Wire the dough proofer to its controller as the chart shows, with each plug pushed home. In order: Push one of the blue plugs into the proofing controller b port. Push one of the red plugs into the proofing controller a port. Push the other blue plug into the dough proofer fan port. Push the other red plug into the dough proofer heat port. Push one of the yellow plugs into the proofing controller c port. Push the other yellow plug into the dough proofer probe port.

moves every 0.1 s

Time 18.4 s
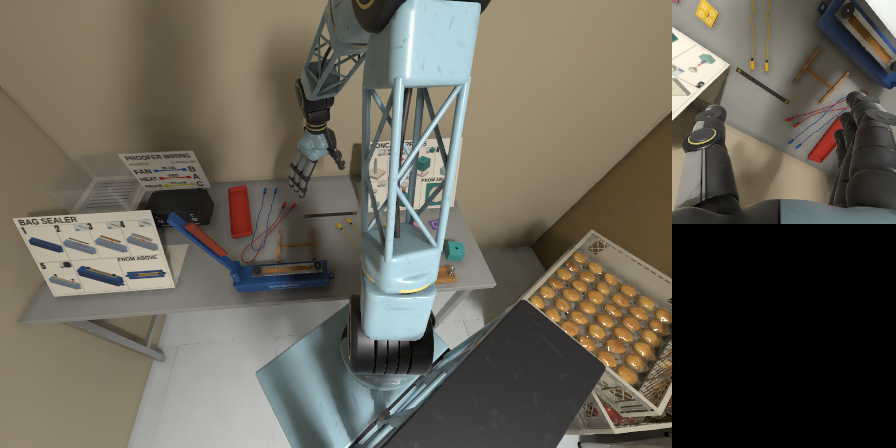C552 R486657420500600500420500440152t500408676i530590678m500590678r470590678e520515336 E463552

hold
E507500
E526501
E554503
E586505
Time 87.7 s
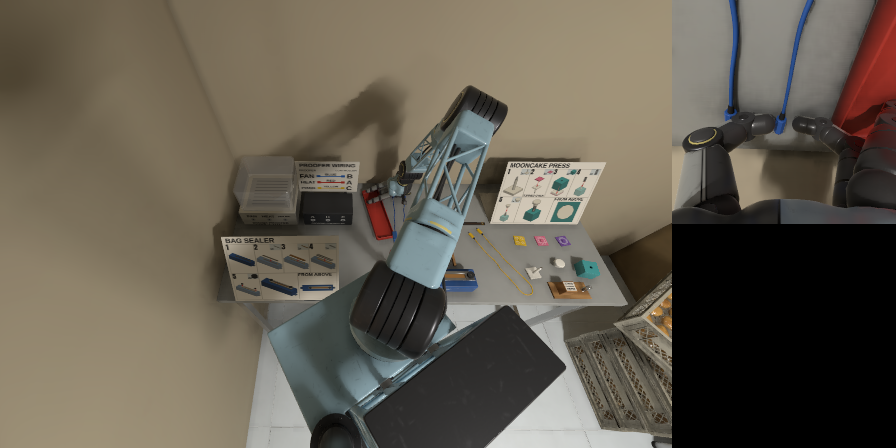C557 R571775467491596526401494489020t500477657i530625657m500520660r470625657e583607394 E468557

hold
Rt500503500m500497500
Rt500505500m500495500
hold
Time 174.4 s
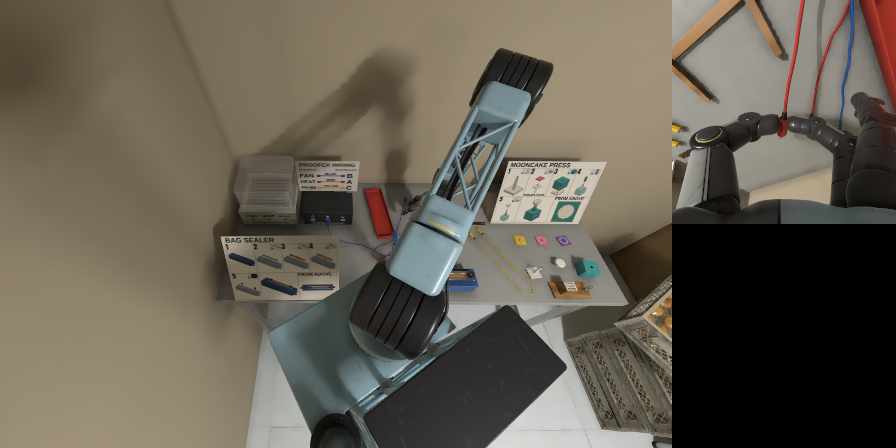C557 R603760424503600509416498555006t500484657i530597675m500513659r470596675e588581383 E468557

Ri500510495r500510495
Ri500509494r500509495
Ri500509494r500509494
Ri500509494r500509494
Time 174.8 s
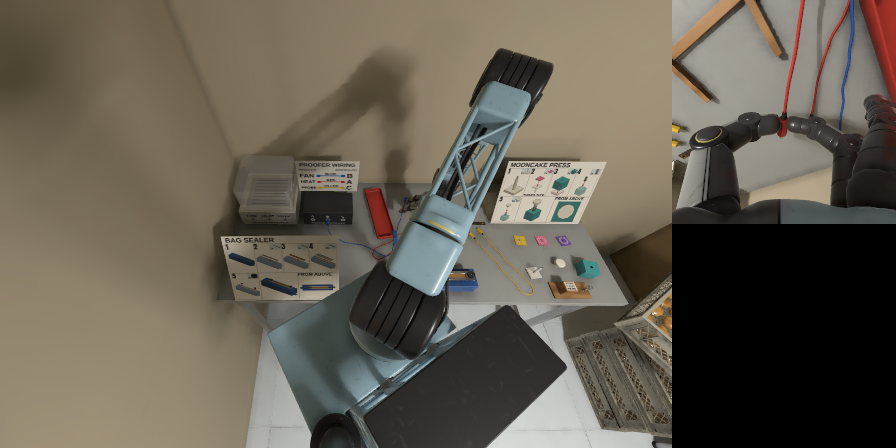C557 R603760424503600509416498555006t500484657i530610668m500513659r470609668e588581383 E468557

Ri500509494r500509494
Ri500509493r500509494
hold
hold
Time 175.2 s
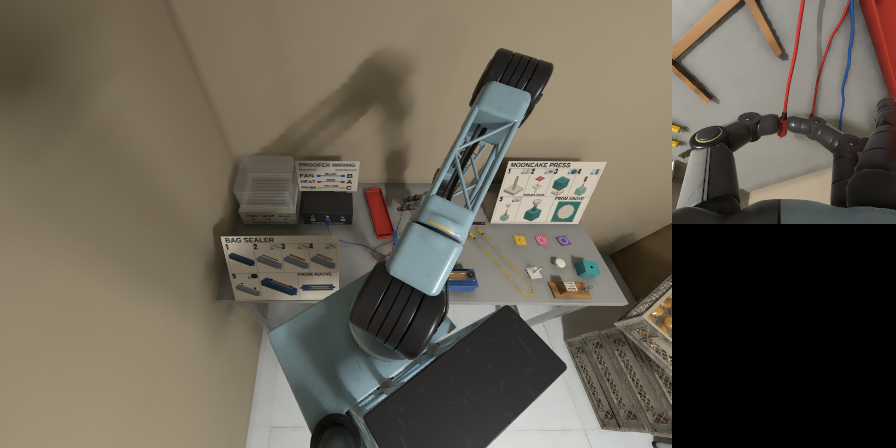C557 R603760424503600509416498555006t500484657i530620660m500513659r470620661e588581383 E468557

R497499497500499500500
R493499493500498500500
R489498488500497500500
R486497484501496500500
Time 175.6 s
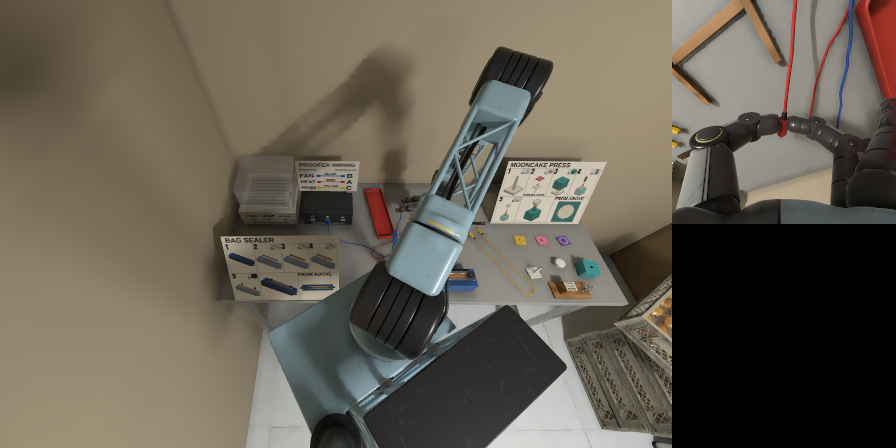C557 R600760421502600509415498553006t500484657i530622659m500513659r470621660e587580383 E468557

R483496480501494500500
R480495478500493501500
R478496478500493501500
R478496480500493501500
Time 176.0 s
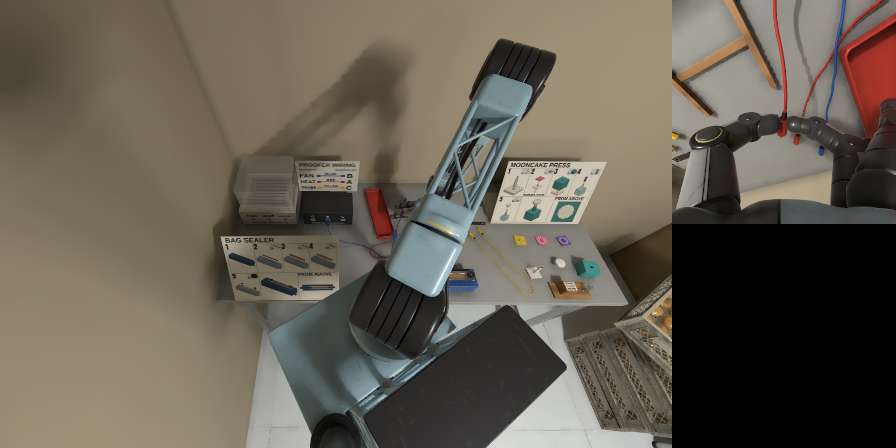C557 R593758413501600510411496545006t500484657i530622659m500513659r470621660e585576383 E468557

R477497480501493500500
R476497481501493500500
R475498482500493501500
R477497485500493501500
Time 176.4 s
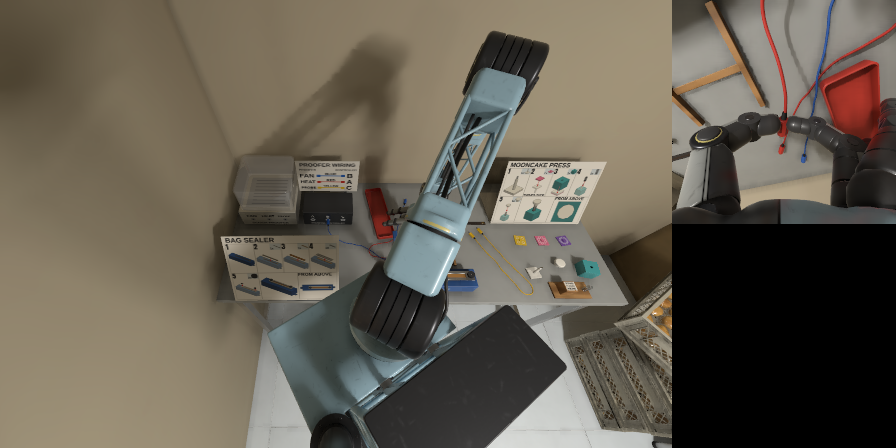C557 R584757406500599511407496536006t500484657i530622659m500513659r470621660e581573384 E468557

R478498489500493501500
R476498492500493500500
R474499493500494500500
R474498494500494500500
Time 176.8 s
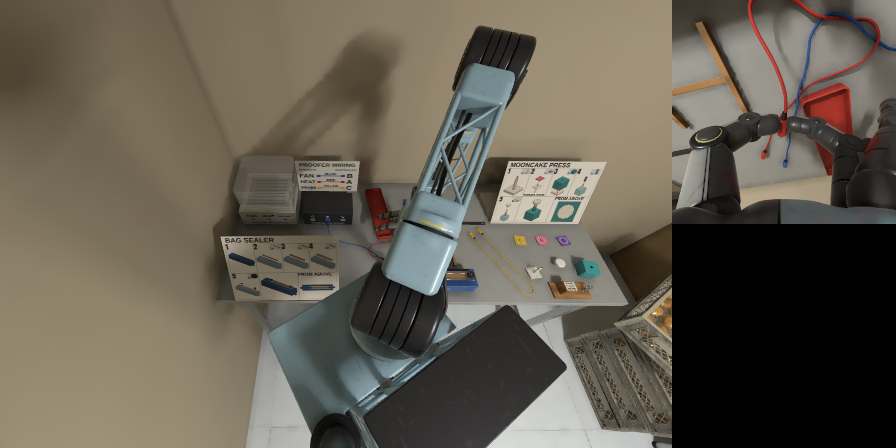C557 R574756402498599511404495527006t500484657i530622659m500513659r470621660e574572386 E468557

R474499494500494500500
R472499496500495500500
R471500496500495500500
R471500496500495500500
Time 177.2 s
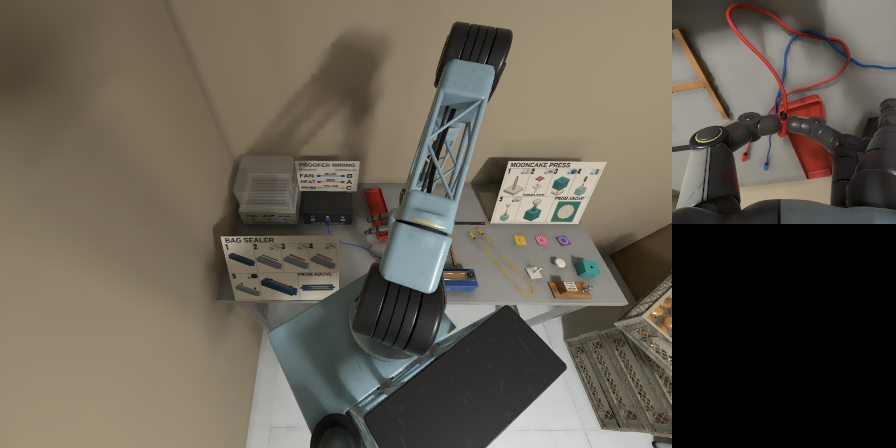C557 R563756400497599511402495520006t500484657i530622659m500513659r470621660e564571390 E468557

R472500496500495500500e479500507
R471500497500495500500
R470499497500494500500
R470499498500494500500
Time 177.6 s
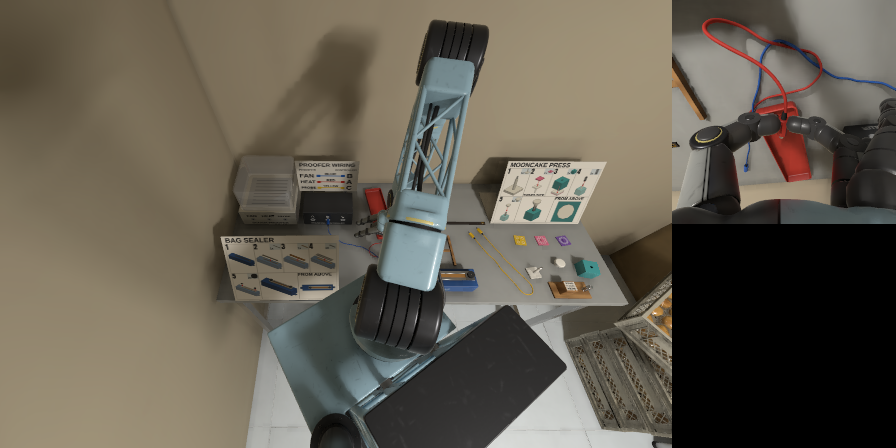C557 R552756398497599511401495512006t500484657i530622659m500513659r470621660e554571392 E468557

R470499497500495501500
R471499497500495501500
R471499498500495500500
R469499499500495500500
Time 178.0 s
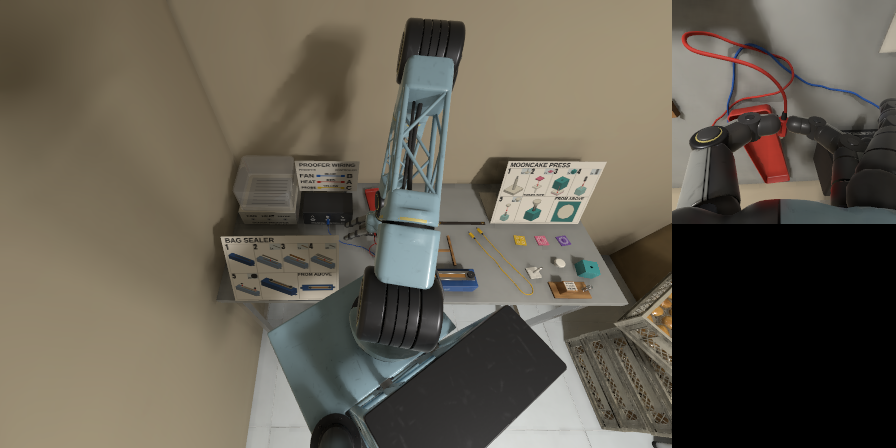C557 R540755397495599511400495505006t500484657i530622659m500513659r470621660e543571394 E468557

R468500499500495500500
R470500498500495500500
R471499499500495500500
R470499500500495500500
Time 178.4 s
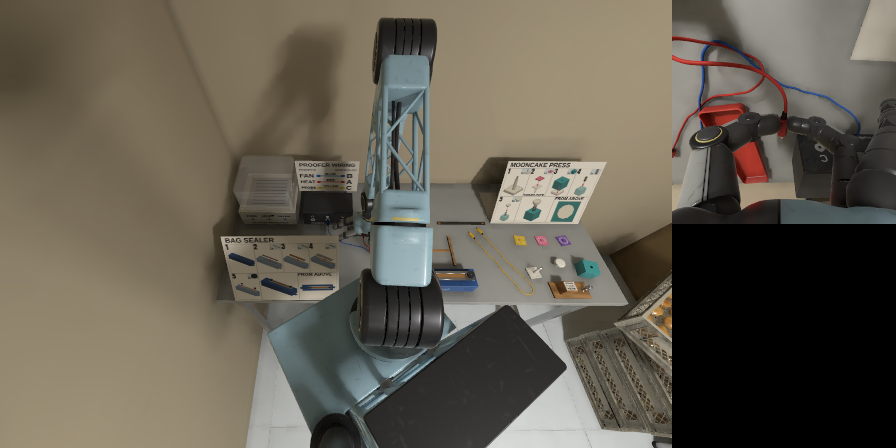C557 R528755397495599510400495498006t500484657i530622659m500513659r470621660e531571396 E468557

R470499501500496500500
R472500501
R481500501500499500500
hold
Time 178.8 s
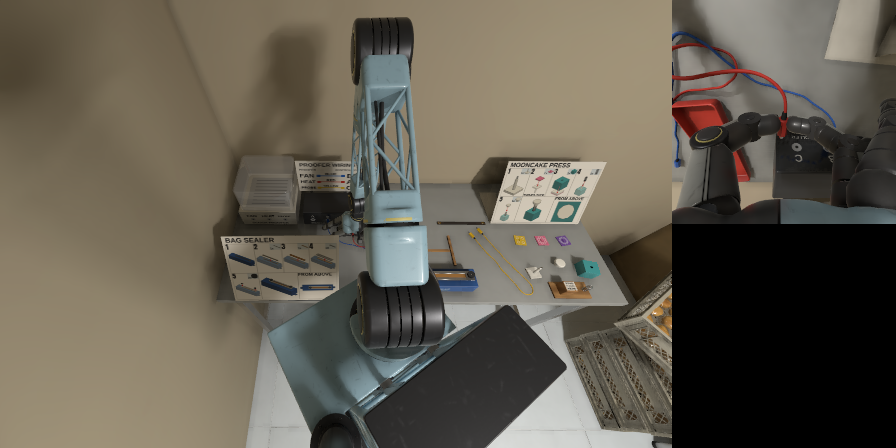C557 R517755397495599510400495494006t500484657i530622659m500513659r470621660e521571395 E468557

hold
hold
hold
hold
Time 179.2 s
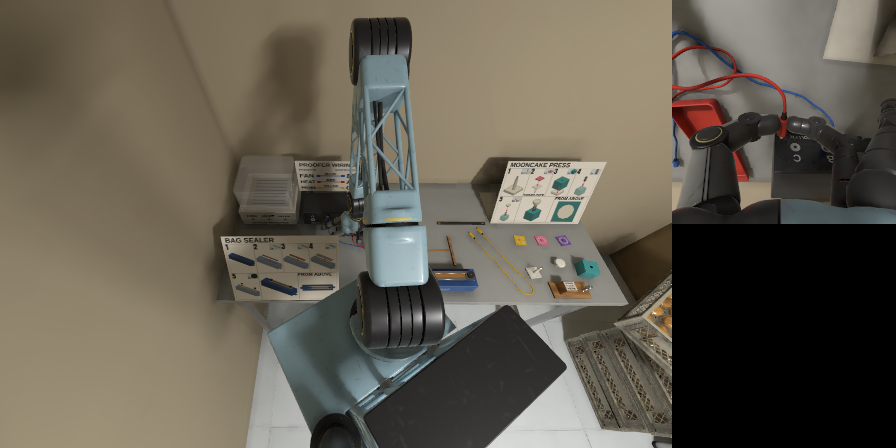C557 R517755397495599510400495494006t500484657i530622659m500513659r470621660e521571395 E468557

hold
hold
hold
R488500500500499500500
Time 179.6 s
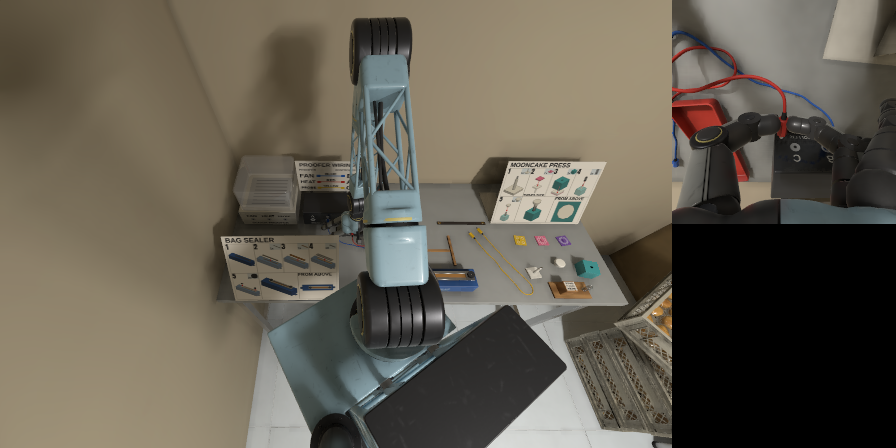C557 R517755397495599510400495494006t500484657i530622659m500513659r470621660e521571395 E468557

R476501502
R468501503500498500500
R467501505500498500500
R470501506500498500500
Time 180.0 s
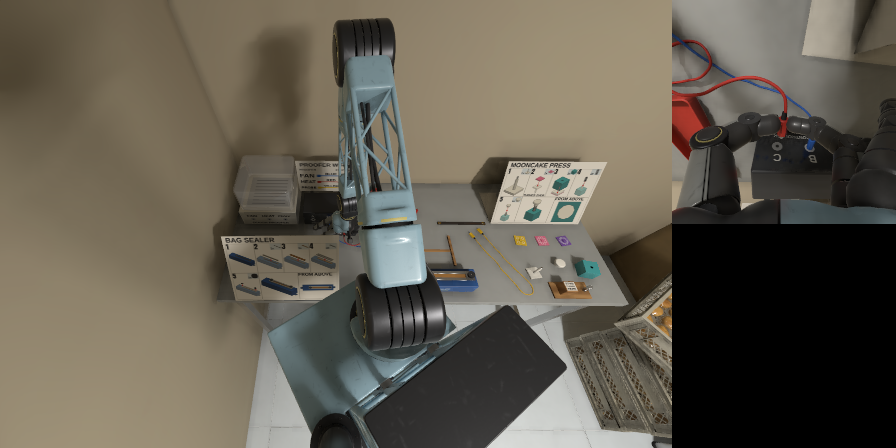C557 R507755398494599510400495492006t500484657i530622659m500513659r470621660e511571394 E468557

R471501506500498500500
R470501506500498500500
R469501507500498500500
R471501506500498500500
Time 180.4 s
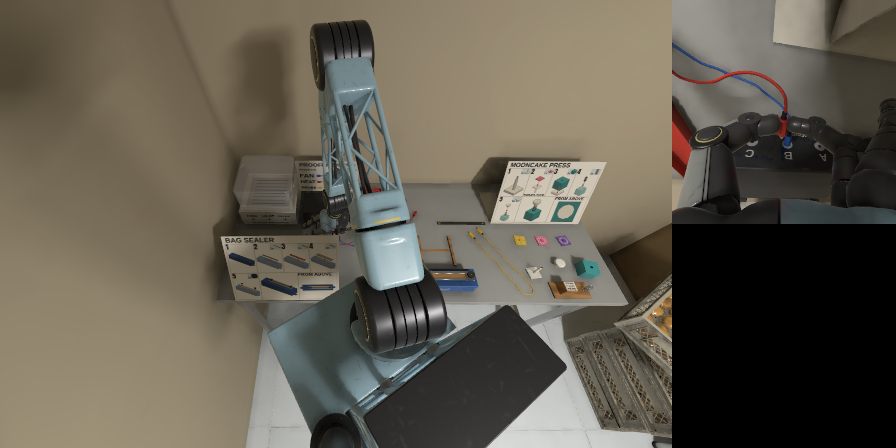C557 R494756401494599510401495489006t500484657i530622659m500513659r470621660e501571393 E468557

R473501506500498500500
R474501507501498500500
R475502508
R476505509500499500500
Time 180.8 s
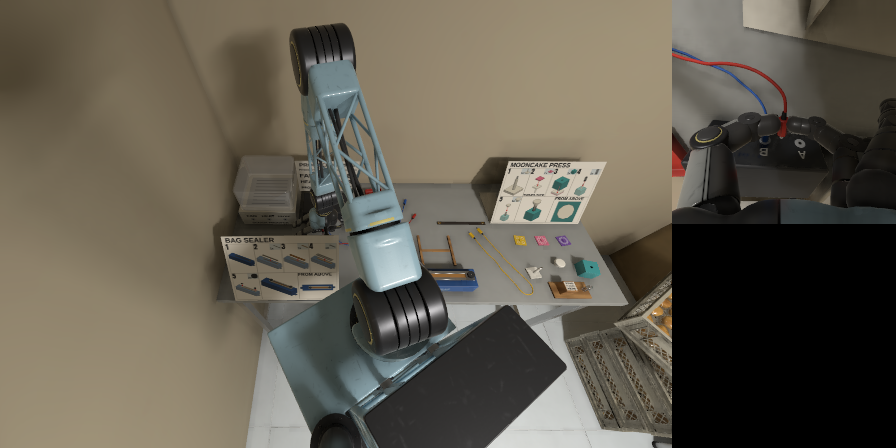C557 R484757404494599510401495487006t500484657i530622659m500513659r470621660e492572390 E468557

R477507510500499500500
R478512512
R480515513
R486516513
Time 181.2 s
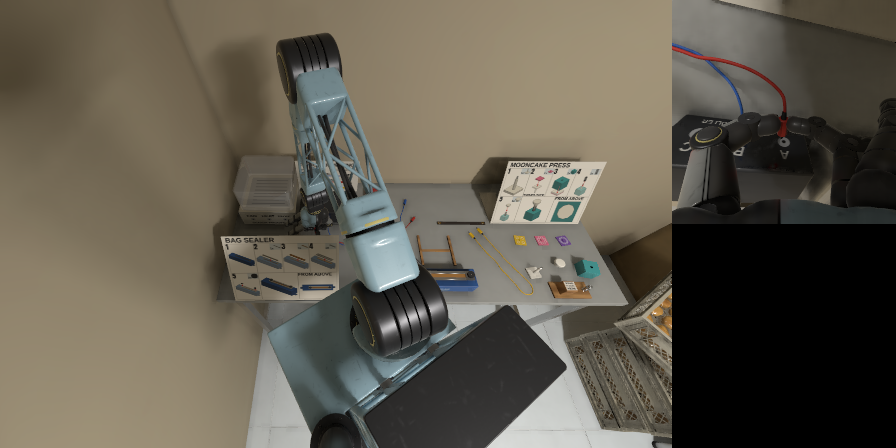C557 R475761408494599510401496486006t500484657i530622659m500513659r470621660e485577390 E468557

R493513513
R499509511
R500505509
R500502506
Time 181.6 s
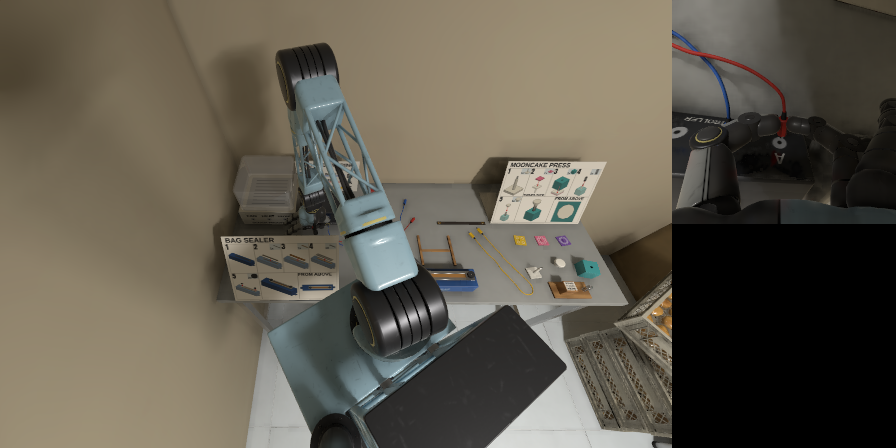C557 R473765413494599510401495486006t500484657i530622659m500513659r470621660e484582392 E468557

hold
hold
R500500499
hold
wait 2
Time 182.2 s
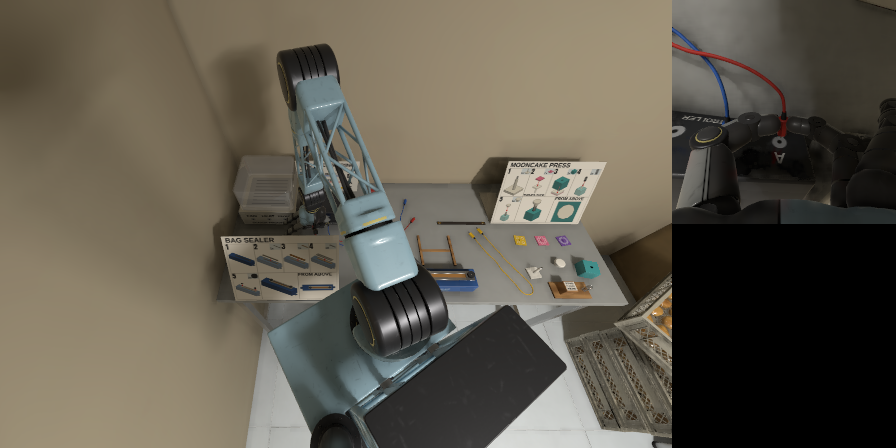C557 R473765413494599510401495486006t500484657i530622659m500513659r470621660e485582392 E468557

hold
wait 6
R500500501
R500500502
R501500502499501500500
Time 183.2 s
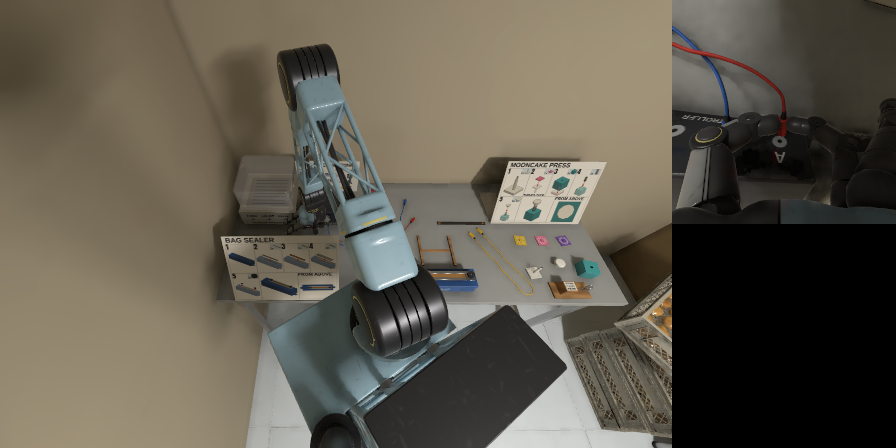C557 R473765414494599510401495486006t500484657i530622659m500513659r470621660e485582392 E468557

R501500502
R501501503499501500500
R500501503
R499501503
